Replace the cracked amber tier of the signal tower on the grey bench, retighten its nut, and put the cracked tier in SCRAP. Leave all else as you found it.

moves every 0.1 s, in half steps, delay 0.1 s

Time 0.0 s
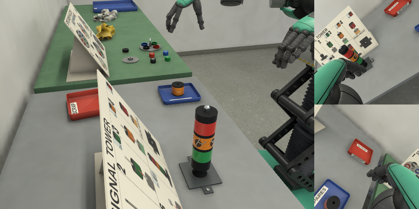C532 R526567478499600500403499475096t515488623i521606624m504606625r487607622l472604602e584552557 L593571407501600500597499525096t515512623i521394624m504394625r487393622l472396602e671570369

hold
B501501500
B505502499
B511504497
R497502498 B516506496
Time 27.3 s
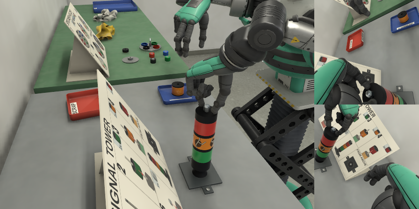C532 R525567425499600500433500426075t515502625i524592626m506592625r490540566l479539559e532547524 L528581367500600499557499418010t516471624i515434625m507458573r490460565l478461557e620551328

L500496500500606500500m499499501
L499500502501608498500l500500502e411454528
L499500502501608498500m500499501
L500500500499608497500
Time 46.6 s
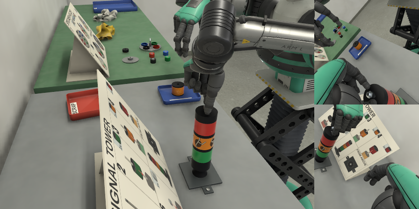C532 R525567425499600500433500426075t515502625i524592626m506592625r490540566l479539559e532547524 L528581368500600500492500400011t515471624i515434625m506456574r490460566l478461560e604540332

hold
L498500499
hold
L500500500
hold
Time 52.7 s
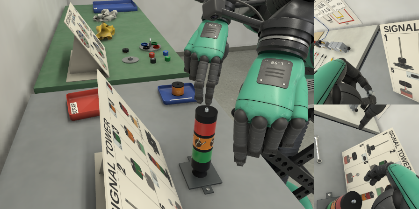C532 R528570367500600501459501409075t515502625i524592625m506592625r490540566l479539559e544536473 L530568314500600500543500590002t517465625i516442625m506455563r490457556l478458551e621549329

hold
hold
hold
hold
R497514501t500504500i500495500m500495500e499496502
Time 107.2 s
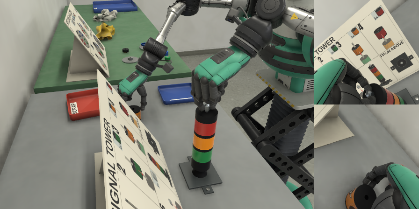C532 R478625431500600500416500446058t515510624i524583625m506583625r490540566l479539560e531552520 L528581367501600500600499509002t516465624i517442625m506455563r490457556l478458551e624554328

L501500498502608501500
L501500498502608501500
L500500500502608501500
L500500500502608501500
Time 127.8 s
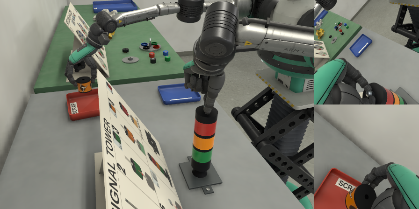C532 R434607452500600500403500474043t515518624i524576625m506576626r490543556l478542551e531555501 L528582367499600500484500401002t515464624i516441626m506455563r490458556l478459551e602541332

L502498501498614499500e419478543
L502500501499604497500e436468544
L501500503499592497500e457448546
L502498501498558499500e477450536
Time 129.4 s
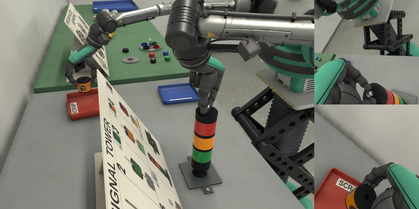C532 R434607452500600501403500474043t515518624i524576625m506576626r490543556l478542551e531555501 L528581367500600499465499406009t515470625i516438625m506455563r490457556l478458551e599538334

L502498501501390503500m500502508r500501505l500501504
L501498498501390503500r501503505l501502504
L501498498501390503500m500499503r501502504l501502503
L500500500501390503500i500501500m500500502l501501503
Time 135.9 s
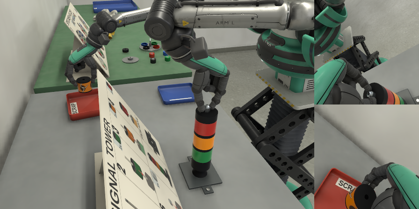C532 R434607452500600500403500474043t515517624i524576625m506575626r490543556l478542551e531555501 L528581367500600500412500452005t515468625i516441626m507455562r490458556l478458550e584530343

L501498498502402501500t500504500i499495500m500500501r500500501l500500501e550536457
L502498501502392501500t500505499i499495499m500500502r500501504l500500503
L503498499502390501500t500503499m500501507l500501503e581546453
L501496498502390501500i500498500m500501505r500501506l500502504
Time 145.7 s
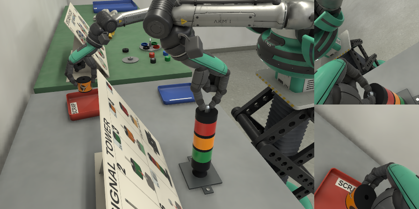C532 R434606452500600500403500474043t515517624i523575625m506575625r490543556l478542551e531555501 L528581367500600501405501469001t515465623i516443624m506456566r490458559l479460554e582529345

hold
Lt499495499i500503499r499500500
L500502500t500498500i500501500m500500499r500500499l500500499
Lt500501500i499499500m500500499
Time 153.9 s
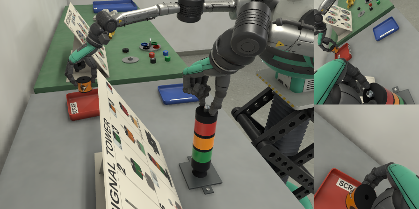C532 R434606452500600500403500474043t514517624i524575625m507575625r490543556l478542551e531555501 L528581367500600500542500409013t515473624i515433626m506457574r490459566l479461559e615548329

hold
Lt500496500i500506500
R502498501
Li501506500
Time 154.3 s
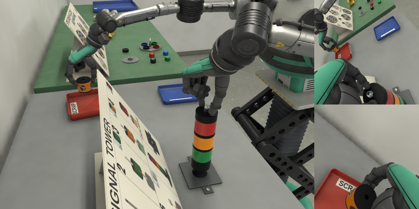C532 R434606452500600500403500474043t514517624i524575625m507575625r490543556l478542551e531555501 L528581367500600500542500409010t515471624i515436626m506457574r490459566l479461559e615548329

Lt500497501i501506500
Rt502515497 Lt500497500i501506500
Lt500496500
Lt500495500i500501499
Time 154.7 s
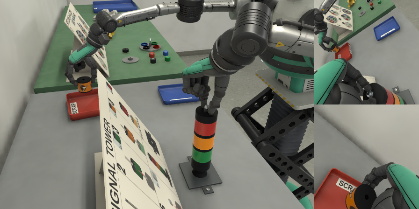C532 R434606452500600500403500474043t514517624i524575625m507575625r490543556l478542551e531555501 L528581367500600500542500409004t515468625i516441626m506457574r490459566l479461559e615548329

Lt500499500i501505499
Lt500494498i501510497m500500499r500500499l500500499
Lt501490496i502515495m500500497r500500497l500500498
Lt501488496i502517494l501500497
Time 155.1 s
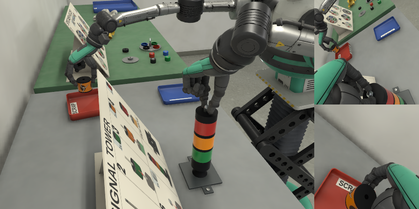C532 R434606452500600500403500474043t515517624i524576625m507575625r490543556l478542551e531555501 L528581367500600500542500409002t515466624i516442626m506456573r490459565l479461559e615548329

Li503516494m500500497r500500497
Lt501488496m500500497r500500497l501499497
Lm500500497r500500497
L503498499500518500500m500500497r500500497l500500498
L503500499500548500500m500500497r500500497l500500498e465472509
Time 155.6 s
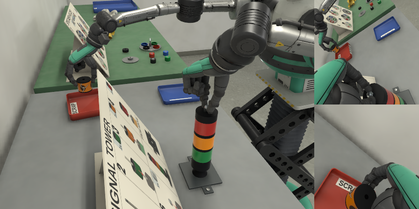C532 R434606452500600500403500474043t515517624i524576625m507575625r490543556l478542551e531555501 L528581367500600500540500409001t515465624i516443626m506456569r490459561l479460555e614548329

L501500498500568500500
L501498498500574500500m500500497r500499497l500499498
L503500499500574500500
L503500499500574500500
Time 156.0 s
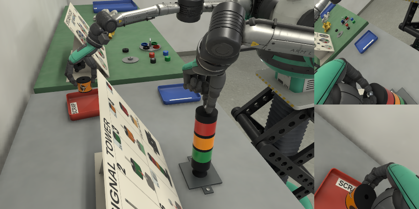C532 R434607452500600500403500474043t515517624i524576625m507575625r490543556l478542551e531555501 L528581367500600500499500400001t518465624i516442626m507456566r490459559l479460553e605542331

L501500498500574500500t497489496m500499498r499499498l500499499e442476526
L497500501498572499500
L495498502498570499500
L495500502500568500500
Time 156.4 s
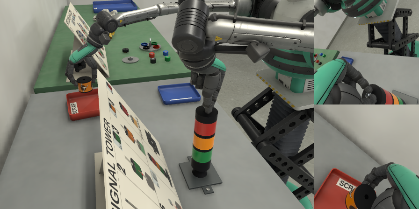C532 R434606452500600500403500474043t515517624i524576625m507575625r490543556l478542551e531555501 L529581367500600500447500415000t519464623i517444626m507455563r490458556l478459551e593538336

L496502500499564502500e461488524
L495502502499560502500e468472527
L494504504498544499500t497494499i501509497r500499500l500499500e482466525
L495504506498520499500
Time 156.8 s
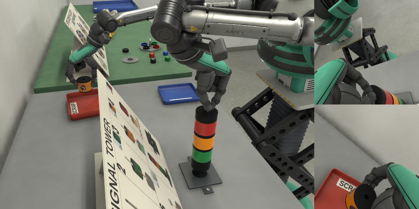C532 R434606452500600500403500474043t515517624i524576625m507575625r490543556l478542551e531555501 L529581366500600501413500450000t520460622i517448624m507455563r490458556l478459551e585535341

hold
hold
hold
L497500503t498497499i500504498
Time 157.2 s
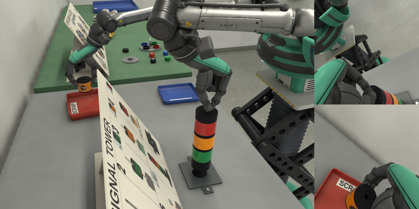C532 R434606452500600500403500474043t515517624i524576625m507575625r490543556l478542551e531555501 L529581366500600500409500458000t520459623i517449625m507455563r490457556l478458551e584532343

L500494500t500500499i500501500e505486502
L500482500t500501500i500499500e507470510
L499474502t500502500i500498500e503470512
L498486505t498507501i499491500m500500502r500502502l500501501e500484509
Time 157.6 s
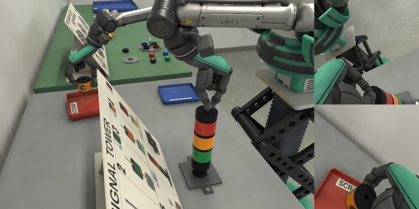C532 R434606452500600500403500474043t515517624i524576625m507575625r490543556l478542551e531555501 L529579366500600500409500458000t520460622i517448625m507455563r490457556l478458551e584529344

L497502507t497511501i499488500m500500504r500501504l501502505e495494506
L496516505t496510502i498489501m500501504l500501503
L497522501t497506501i499493501m500501507r500501507l501502505
L500516500m500500504r500501505l500500503
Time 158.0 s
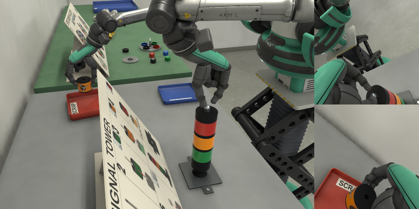C532 R434606452500600500403500474043t515517624i524576625m507575625r490543556l478542551e531555501 L528579367500600500409500458008t517469624i516437625m507455566r490458560l478460555e584527345

Lt499501500m500499504r500501504
Lm500500502r500500502l500500502
Lm500500502l501501502
R500502500 L500496500500498500500r500500501
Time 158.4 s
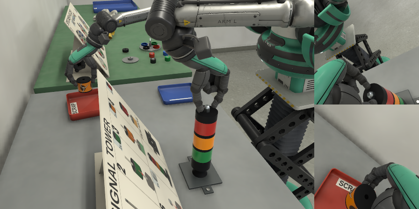C532 R434606452500600500403500474043t515517624i524576625m507575625r490543556l478542551e531555501 L528581367500600500409500458012t515472624i515434626m507456572r490460565l478460558e584528345

R501514498 L500482500500488500500m499500502
R502530496 L502466496500470500500
R503548497 L502450477502442501500e532508477
R503558497 L503444451502416501500e548526462
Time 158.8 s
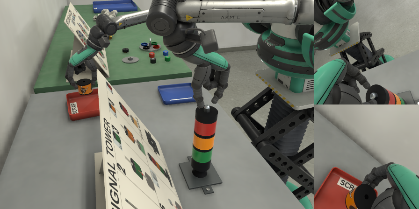C532 R434611452500600500403500474043t515517624i524576625m507575625r490543556l478542551e531558500 L528576366500600500417500444012t515472624i515434626m506456574r490460566l479461559e587528343

R501558498 L505456421500398500500
R501552498 L506474404500392500500
R503538499 L505480401500394500500
R502524501 L504482408500402500500
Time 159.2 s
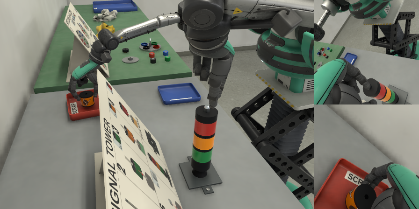C532 R434622451500600500403500474043t515517624i524576625m507575625r490543556l478542551e531563498 L529568351500600500470500405012t515472624i515434626m506456574r490460566l479461559e598534336

R499512502 L504484432500426500500
R499512502 L500490456500450500500
R499512502 L496496479499474502500
hold
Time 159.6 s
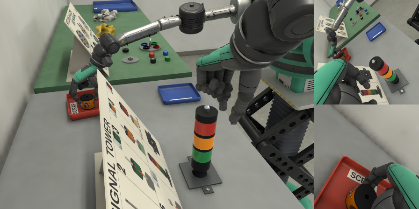C532 R434624451500600500403499474043t515517624i524576625m507575625r490543556l478542551e532565497 L530565336500600501528501404012t515472624i515434626m506456574r490460566l479461559e609539331

L497500501498500499500
L497500501
hold
hold
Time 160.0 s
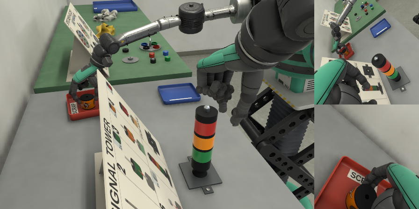C532 R434624451500600500403500474043t515517624i524575625m507575625r490543556l478542551e532564497 L530565335500600500531500405012t515472624i515434626m506456574r490460566l479461559e610540331

hold
L496500500
L495500502
hold
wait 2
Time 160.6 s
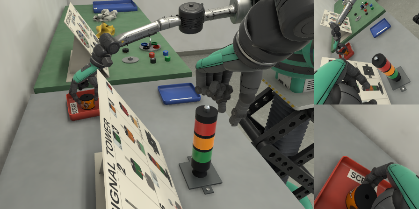C532 R434624451500600500403500474043t515517624i524575625m507575625r490543556l478542551e532564497 L529565335500600500531500405012t515472624i515434626m506456574r490460566l479461559e609540331

Rt501508499i500497500m499496499
R499508502t500499500i500499500m500499500
Ri500501500m500501500
R499502502t500499500i500502500m501502500
R502484501t500499500i500503500m500503500
R502464501t500498500i500503500m500503500
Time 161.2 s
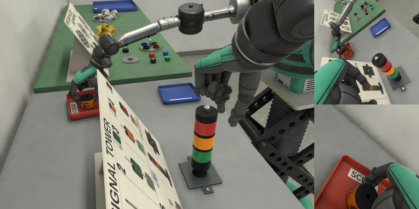C532 R434625451500600500403500474047t516515624i524577625m507577625r490543556l478542551e531564498 L529565335500600500531500405012t515472624i515434626m506456574r490460566l479461559e609540331

R502440501t500492500i500508500m500509500r500499504l501498502
R506424501t499490500i500510500m500511500l500499503 L500500500
R520412500i500509500r500498507l501498505
R537412501l500499504
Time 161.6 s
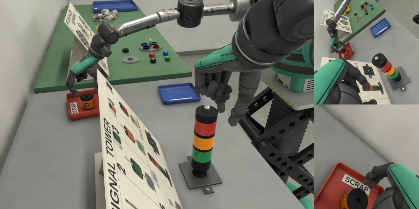C532 R435611451500600500403500474064t515507624i524586625m507586625r490542559l478541553e530555505 L529565335500600500531500405012t515472624i515434626m506456574r490460566l479461559e609539331

R551422503r500500503
R557438504r500500502l500500502
R549458503r500500502
R535472500l500500502
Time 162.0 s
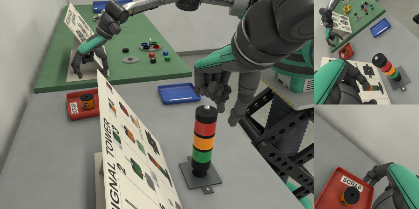C532 R445597452499600500403499475070t515504624i524589625m507589625r490541563l478540557e531546516 L529565335500600500531500405012t515472624i515434626m506456574r490460566l479461559e609539331

R516488498501500498500r500500502
R504496500
Rl501500501
hold
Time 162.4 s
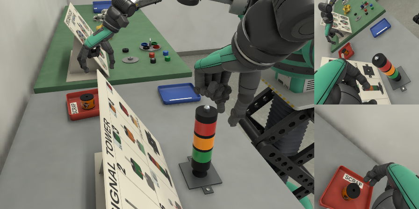C532 R449593452500600500403500475070t515504624i524589625m507589625r490541566l478540559e532543520 L529565335500600500531500405012t515472624i515434626m506456574r490460566l479461559e609540331

Rr500499500
hold
hold
hold
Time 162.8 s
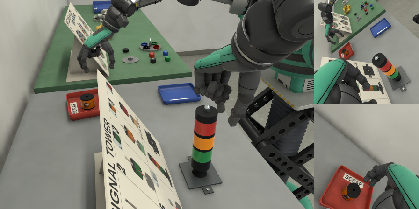C532 R449593452500600500403500475070t515504624i524589625m507589625r490540566l479540559e532543520 L529565335500600500531500405012t515472624i515434626m506456574r490460566l479461559e609539331

hold
hold
hold
hold
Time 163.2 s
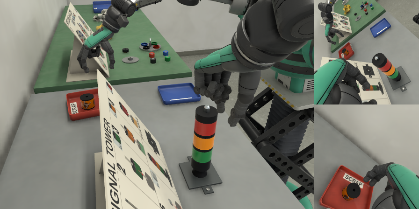C532 R449593452500600500403500475070t515504624i524589625m507589625r490540566l479540559e532543520 L529565335500600500531500405012t515472624i515434626m506456574r490460566l479461559e609540331

done
